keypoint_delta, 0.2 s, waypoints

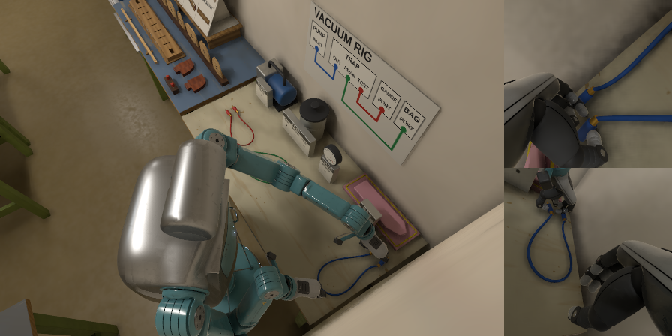R 107 1076 160, 7 100 -1, 99 -7 -7, 34, tips 15 23 124, 21 71 125, 4 71 125. L 360 1174 308, 13 98 14, -74 0 67, 14, tips 17 -26 107, 17 -68 108, 6 -44 74. Base. Camera 1179, -5 87 49, 100 6 0

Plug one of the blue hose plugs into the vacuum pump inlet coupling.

Rt500500500i500500500m500500500 L500502501497500503504500497t500500500i500500500m500500500 B500500500
